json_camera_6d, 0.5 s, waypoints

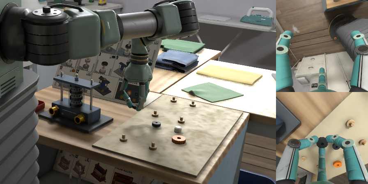R -6 44 1404, -6 94 33, 98 11 -14, 23, tips 0 -19 146, 17 9 146, -18 10 146. L -627 -201 1233, -7 94 32, 99 11 -12, 142, tips 0 82 147, 71 -41 147, -71 -41 147. Base. Camera 1429, 7 -94 -33
{"right": {"position": [-0.006, 0.044, 1.404], "rotation": [0.168, -0.312, 0.935, 0.984, 0.110, -0.140], "gripper": 0.023, "thumb": [0.000, -0.019, 0.146], "index": [0.017, 0.009, 0.146], "middle": [-0.018, 0.010, 0.146]}, "left": {"position": [-0.627, -0.201, 1.233], "rotation": [0.153, -0.311, 0.938, 0.986, 0.111, -0.124], "gripper": 0.142, "thumb": [0.000, 0.082, 0.147], "index": [0.071, -0.041, 0.147], "middle": [-0.071, -0.041, 0.147]}, "base": [0.000, 0.000, 0.000]}

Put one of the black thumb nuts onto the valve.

{"right": {"position": [-0.044, -0.055, 1.377], "rotation": [-0.409, -0.318, 0.855, 0.911, -0.082, 0.405], "gripper": 0.009, "thumb": [0.000, -0.005, 0.140], "index": [-0.002, -0.001, 0.136], "middle": [-0.001, 0.001, 0.137]}, "left": {"position": [-0.627, -0.201, 1.233], "rotation": [0.153, -0.311, 0.938, 0.986, 0.110, -0.125], "gripper": 0.142, "thumb": [0.000, 0.082, 0.147], "index": [0.071, -0.041, 0.147], "middle": [-0.071, -0.041, 0.147]}, "base": [0.000, 0.000, 0.000]}
